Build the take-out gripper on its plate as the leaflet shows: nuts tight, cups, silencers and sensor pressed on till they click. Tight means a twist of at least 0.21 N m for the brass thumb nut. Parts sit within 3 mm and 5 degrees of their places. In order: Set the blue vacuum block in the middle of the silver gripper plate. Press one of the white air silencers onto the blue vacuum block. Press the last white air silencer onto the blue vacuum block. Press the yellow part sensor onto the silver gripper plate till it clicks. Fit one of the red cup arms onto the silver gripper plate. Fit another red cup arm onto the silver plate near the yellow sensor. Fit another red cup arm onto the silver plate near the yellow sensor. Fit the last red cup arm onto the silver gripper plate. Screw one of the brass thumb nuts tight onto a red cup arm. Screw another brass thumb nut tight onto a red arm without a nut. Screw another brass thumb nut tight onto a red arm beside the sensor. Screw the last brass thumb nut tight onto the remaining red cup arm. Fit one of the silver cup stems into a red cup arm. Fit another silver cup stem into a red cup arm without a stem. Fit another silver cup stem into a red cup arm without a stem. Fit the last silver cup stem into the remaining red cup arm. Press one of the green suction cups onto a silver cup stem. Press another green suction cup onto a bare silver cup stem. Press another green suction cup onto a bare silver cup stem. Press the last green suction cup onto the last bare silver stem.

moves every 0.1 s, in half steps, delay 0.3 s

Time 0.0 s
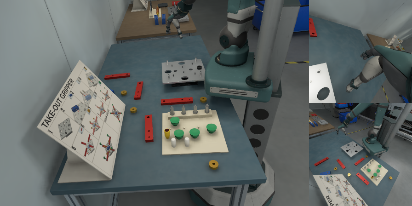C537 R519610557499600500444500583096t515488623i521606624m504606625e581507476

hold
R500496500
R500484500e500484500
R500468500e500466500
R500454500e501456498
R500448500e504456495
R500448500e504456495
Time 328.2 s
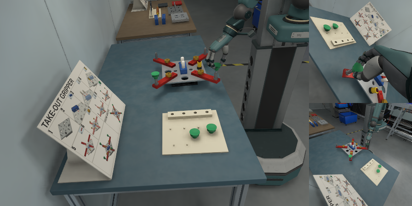C537 R562623479498600500405498468028t514525624i524567625m506568625e627492504

R499510497
R501512498
R500512500t503519495
R500512500
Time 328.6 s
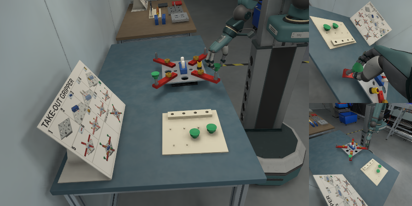C537 R562624479498600500405498468030t514523624i524568626m506569625e627493504

R500510500
R502510501
hold
hold
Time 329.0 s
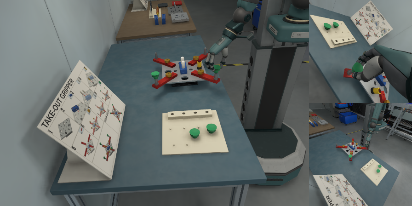C537 R562626479498600500405498468030t515523624i524568626m506569625e624494503

R500500500
hold
hold
hold
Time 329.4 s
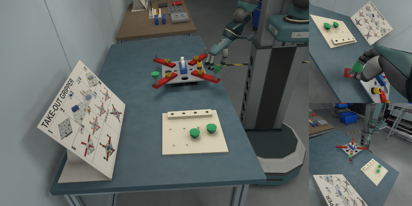C537 R562627479497600500405497468030t515523624i524568626m506569625e624495503

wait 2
R500504500t503528492i498486496m499488496
R500510500t504534488i498483494m499485494
R500512500
R500512500
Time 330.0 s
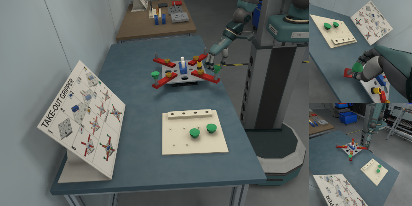C537 R562627479498600500405498468030t515523624i524568626m506569625e624494503

R500514500
hold
hold
R500512500
R500514500
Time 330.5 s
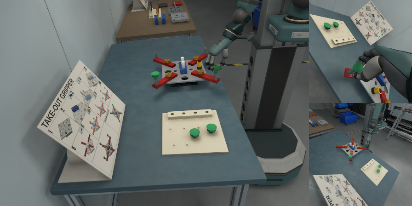C537 R562627479497600500405497468028t515524624i524567625m505568625e623495503

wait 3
R500508500t501518496i499492498m500492498
R500504500t500499500i500499500m500499500
R500504500t500498500i500502500m500502500
Rt500497500i500504500m500504500
Rt500491500i500511500m500511500
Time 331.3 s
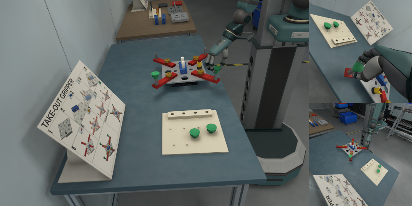C537 R562627479497600500405497468029t515524624i524567625m505568625e623495503

Ri499511500m501511500
Rt500494500i499507500m501506500
Rt500499500
R499494497t500496500i500504500m500504500
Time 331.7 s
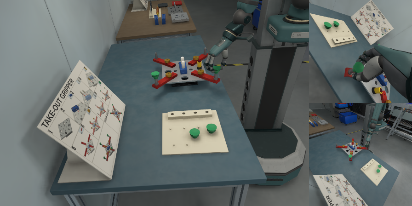C537 R562628479498600500405498468038t515519625i525572625m505573625e623495503

R493472483500496500500t500494500i500507500m500507500
R488454462500492500500t500494500
R479468432500486500500
R475494407501482498500
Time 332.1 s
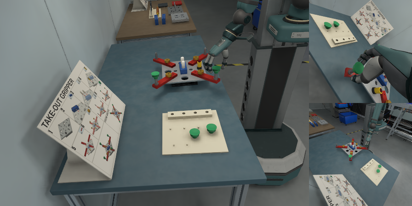C537 R562627479498600500405498468052t515513625i524580625m506580625e623495503

R469512392501480498500
R470516388500480500500
R472518389498482499500
R472522389498484499500
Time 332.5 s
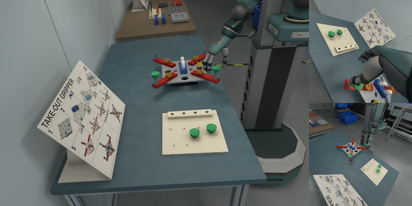C537 R558622466498600500409498460063t515508625i524586625m506586625e626494499

R472526391498484499500
R472528391500486500500
R473532394498486499500
R473534394497488501500
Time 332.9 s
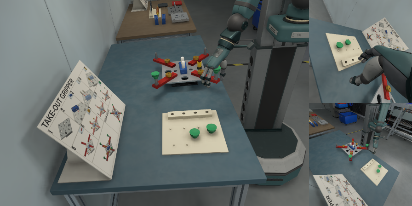C537 R552625444499600500415500448064t515508625i524586625m506586625e619502489

R470538395497488501500
R472540402500490500500
R483554431500494500500
R493562464497496501500
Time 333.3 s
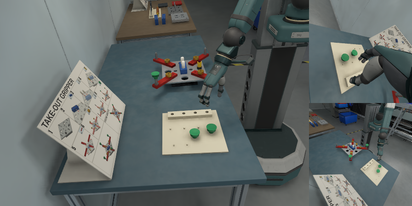C537 R546632422500600500420500440064t515508625i524586625m506586625e613513477

R498544487
hold
hold
hold
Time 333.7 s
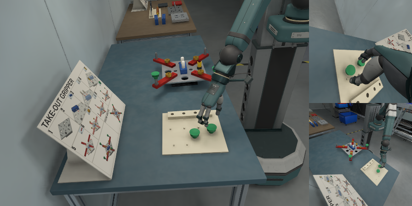C537 R542642408501600501423501436064t515508625i524586625m506586625e608526469

R500500500500500500500
hold
hold
R502516501t500505500i500494500m500495500
R504532499
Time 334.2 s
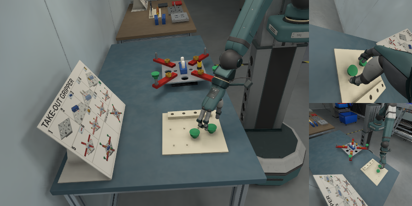C537 R542645407500600500424500435064t515508625i524586625m506586625e608528468

R504536499t500505500i500494500m500495500
R503528499t500504500i500496500m500495500
R500516500t500504500
Rt500502500m500499500
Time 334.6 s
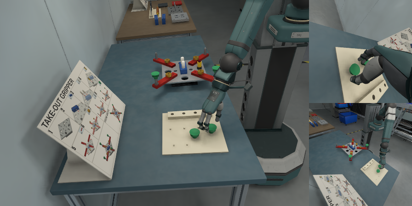C537 R542649407500600500424500435055t515511625i524581625m506582625e607530467

Rt501508499i500495500m500497499
Rt500502500i500499500m500499500
Rt500503500i500496500m500496500
Rt500503500i500496500m500496501
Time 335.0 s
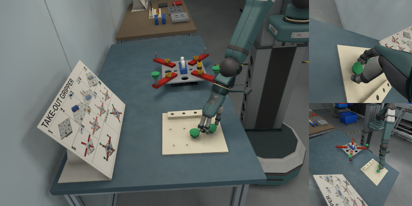C537 R542652407500600500424500435048t515515625i524578625m506579625e606533466

Rt500504500
Rt500504500i500496500m500496500
Rt500504500i500496500m500495500
Rt500501500i500496500m500495500
Rt500499500i500501500m500495500
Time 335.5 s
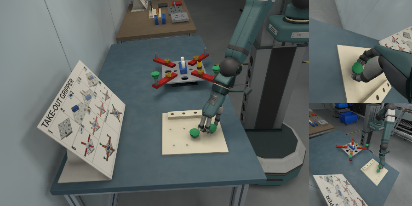C537 R542652407500600500424500435037t515521624i524572625m506574625e606533466

Rt500505499i500499500m500499499
Rt501513497i499496499m500497498
Rt501517497i499493499m500495498
Rt501512498i499494499m500495499
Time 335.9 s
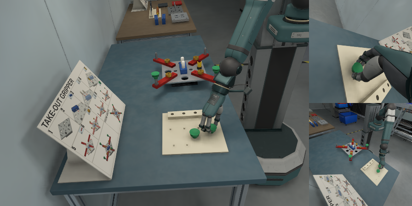C537 R542652407500600500424500435034t515521625i524570625m506569626e606533466

Rm500494499
Ri499493499m500494498
Rt500512498i499492499m500493498
Rt500512497
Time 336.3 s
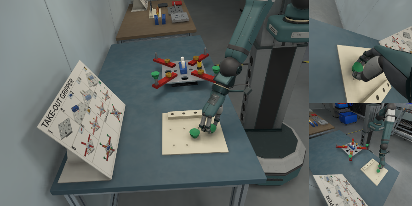C537 R542652407500600500424500435030t516525624i524570625m506570625e606533466

R500494500t501513497i500492498m500493498
R499468504t501514497
R496440511500502500500
R485436544500508500500
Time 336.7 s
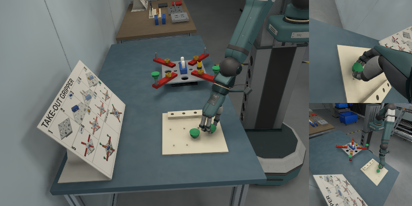C537 R542652407500600500424500435028t515525624i523568626m506568625e606533466

R474452578500514500500t502514496
R467468597500518500500m500493498
R465474604500520500500t502515496i499493498
R464474606500520500500
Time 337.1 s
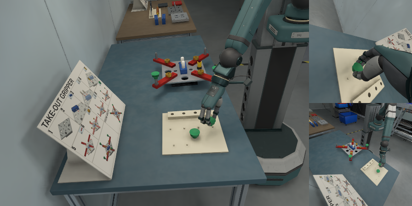C537 R541642411500600500422499437026t515526624i524567625m506567625e608525470

R464476606500520500500
R462476605500520500500
R462476605500520500500
R461476607500520500500
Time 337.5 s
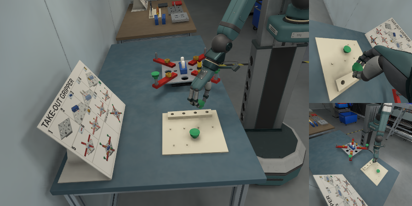C537 R534636431499600499414499448025t515527624i524567625m507567625e607517481

R461476607500520500500
R463476608500520500500
R463476608500520500500
R463480608500520500500
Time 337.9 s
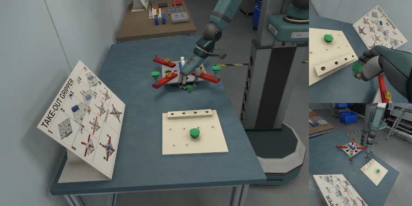C537 R526631452499600499408498462024t515527624i524567625m507566625e606513491

R463480610500520500500
R463484610500520500500
R463486610500520500500
R463488608500520500500
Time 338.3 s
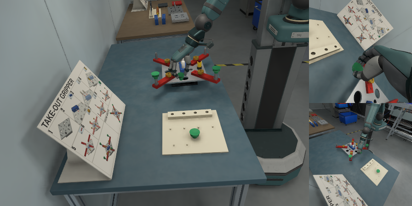C537 R519626474499600499403498476024t515527624i524567625m507566625e605510501

R463488610500520500500
R464490610499520502500
R464490610501520503500
R464490610501518503500
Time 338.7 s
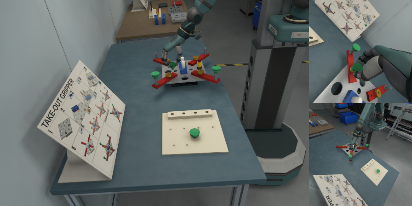C537 R511623496499600499400499491024t515527624i524567625m507566625e603510510

R465490609502518501500
R465488609500518500500
R463488608500518500500
R464490610501516503500t503514496i499493498
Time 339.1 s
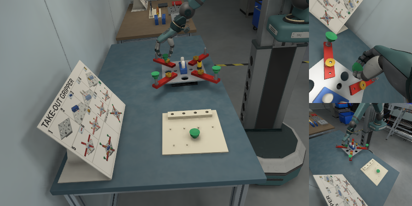C537 R503621518498600499400498505024t515527624i524567625m507566625e601512519

R466494605501516503500
R475512580499512502500
R484532552500508500500
R494528525
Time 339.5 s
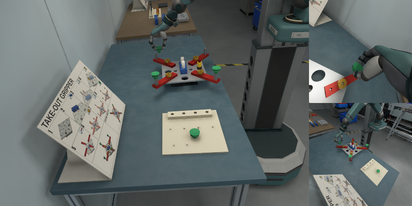C537 R495619540498600499402498517024t515528624i524567625m507566625e598517527

R499512510
hold
hold
hold
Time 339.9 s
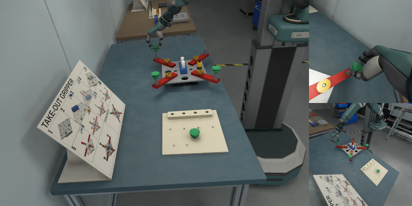C537 R491623552498600499403498524025t517527624i524567625m507567625e594524533

hold
hold
R500502500
R498506499
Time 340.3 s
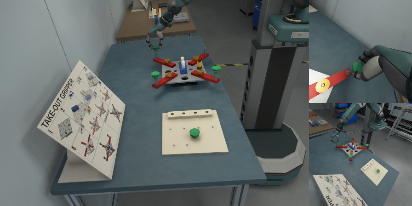C537 R491623552497600499403497524027t517525624i525568625m507567625e594524533

R498508499
R498510499
R500510500
R500510500t500518496m499492497
R501510498
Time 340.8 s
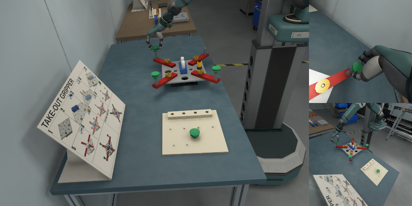C537 R491624552497600499403497524030t517524624i525569625m507568625e594524533

R501510498
R500508500
hold
hold
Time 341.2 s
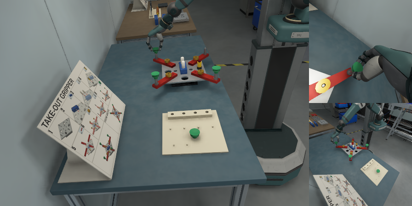C537 R491626552497600499403497524030t516523624i525569625m506568625e593526533

R500506500t502522494i498489498m500490497
R500512500t503532489i497484496m500486495
R502516501t503533488i497484495m500485494
R502518501500500500500t503533488i497484495
R500520500i498483495
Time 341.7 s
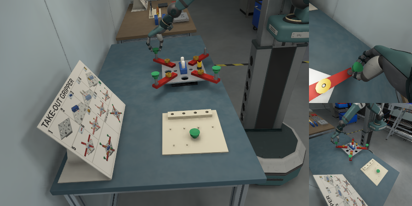C537 R491627552497600499403497524030t516524624i525569625m506568625e593526533

R500520500
hold
R502522501
R502524501
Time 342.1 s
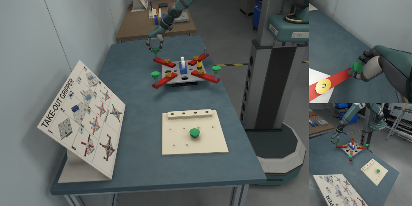C537 R491627552496600500403496524028t516524624i525568625m506568625e593526533

hold
hold
hold
R500522500
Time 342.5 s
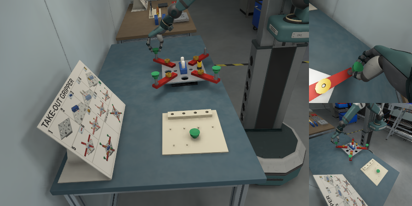C537 R491627552496600500403496524028t516525624i525568625m506567625e592527533

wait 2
R500518500t501517496i498492498m500492498
R502512501t500501500i500500501m500499500
Rt500498500i500502500m500502500
Rt500496500i500504500m500504500
R501502498t500490500i500511499m500511500
R501498498i499510500
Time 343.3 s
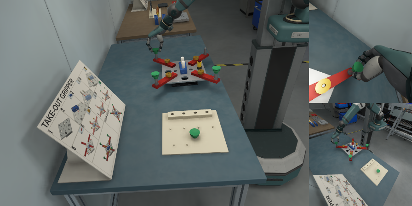C537 R491628552497600500403497524030t516523624i525569626m506568625e592527533

Rt499494500i499506500
hold
R501496498t499496500i500504500m500505500
R503470484500498500500t500493500i500507500m500507500
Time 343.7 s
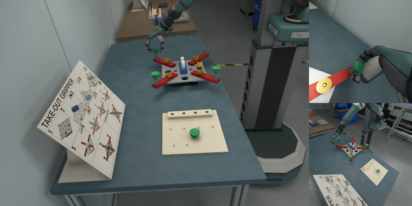C537 R491629552497600499403497524049t516515624i525579625m506578625e592527533

R508444463500494500500t500494500
R515450431500488500500
R521472408501484498500
R522488393501482498500
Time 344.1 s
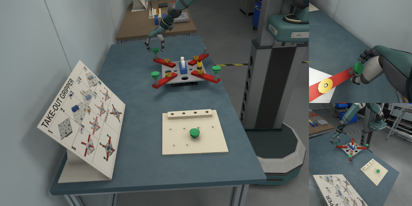C537 R491625550497600499403497523060t515509624i524584625m506584625e593525532

R523490389500482500500
R523490389498482499500
R523488389499482497500
R522488387499482497500
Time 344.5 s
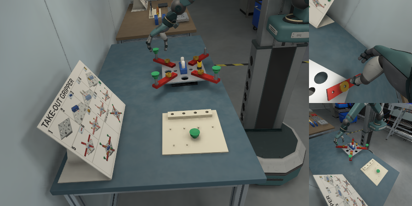C537 R496619531497600500401497511063t515507624i524586625m506586625e597517525

R524490386501480498500
R524490388500480500500
R524490388500480500500
R524494388501480498500
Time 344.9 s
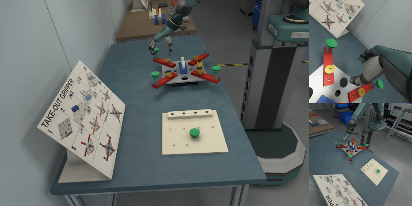C537 R500617508498600499400498498063t515507624i524586625m506586625e601512516

R524498386501480498500
R524506388498482499500
R524512388498482499500
R523520389500480500500
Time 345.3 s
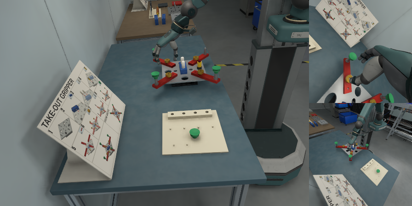C537 R506615486499600500401498483063t515507624i524586625m506586625e603510507

R523526389500480500500
R524532392500482500500
R524532392500482500500
R524532392501482498500
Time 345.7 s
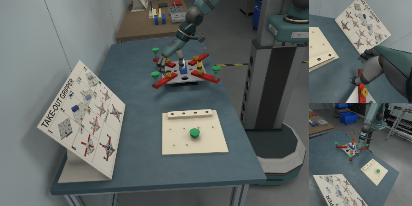C537 R510618463499600500405499470063t515507624i524586625m506586625e604511498

R524532392500482500500
R524532392500482500500
R524532392500482500500
R523532394500484500500
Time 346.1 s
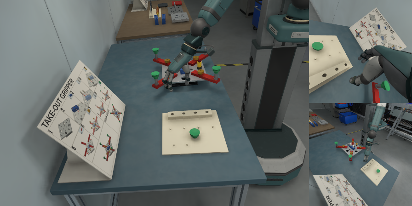C537 R515625442500600500410500457063t515507624i524586625m506586625e603517488

R523534394500484500500
R525534395500484500500
R523538400499486502500
R518550430499490502500
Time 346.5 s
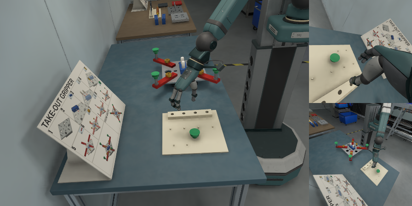C537 R520632420500600500416500446063t515507624i524586625m506586625e602526478

R510560463
R504542489
hold
R501500498499500502500
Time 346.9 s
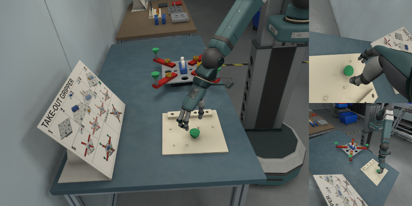C537 R524641403500600501421501439064t515507624i524586625m506586625e602537468

hold
R500500500500500500500
hold
hold
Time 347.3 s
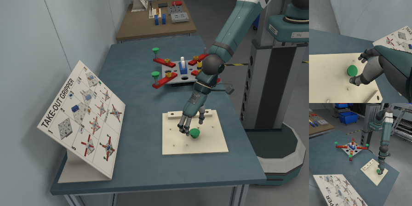C537 R524645402500600500421500438064t515507624i524586625m506586625e601541467

R506516500t500506500i500495500m500495500
R509530499
R508534501t500506500i500495500m500495500
R502526501t500505500i500495500m500495500
R500516500i499498500m500498500
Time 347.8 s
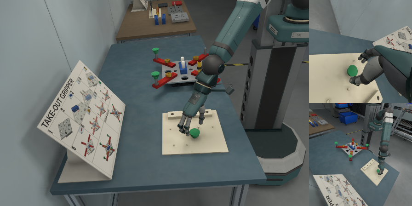C537 R524646402500600500421500438062t515508624i524585625m506585625e601541467

Rt500502500i500498500m500498500
R500500500500500500500t500505500i500497500m500497500
Rt500500499i500499500m501500500
Rt500504500i500495500m500496500
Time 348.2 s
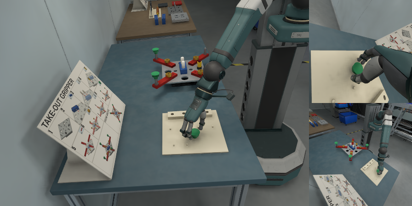C537 R525652402500600500421500438048t515515624i524579625m506579625e601545466

Rt500504500i500495500m500496500
Rt500504500i500495500
Rt500504500i500495500m500496500
Rt500503500i500495500m500496500
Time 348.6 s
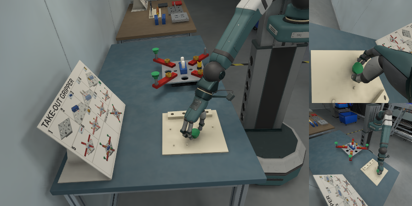C537 R525652402500600500421500438044t515518624i524577625m507577625e601545466

Rt500503500i500495500m500496500
Rt500499500i500499500m500501500
Rt500506499i499497499m500498499
Rt501513497i499495498m500495498
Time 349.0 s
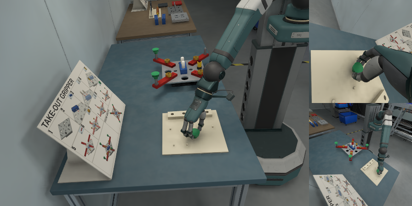C537 R525652402500600500421500438034t515522624i524570626m506572625e601545466

Rt501515497i499493498m500494498
Rt501511498i499495499m500496499
Ri499494499m500495499
Rt501510498
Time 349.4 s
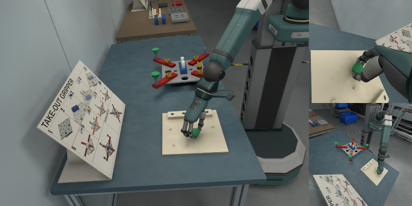C537 R525652402500600500421500438031t515523624i524569625m506570624e601545466

Rt501511498i500493499m500494499
hold
R500494500t501512498i499493499
R501466503t501513497i499492498m499494498
R504438512500502500500t501514497m499493498
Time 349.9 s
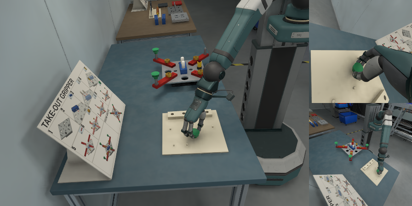C537 R525652402500600500421500438028t515525624i524568625m507569625e601545466

R512434546500504500500t501515496i499491498
R520446579500508500500m500493498
R526458598500510500500t502516496
R528466605501512498500
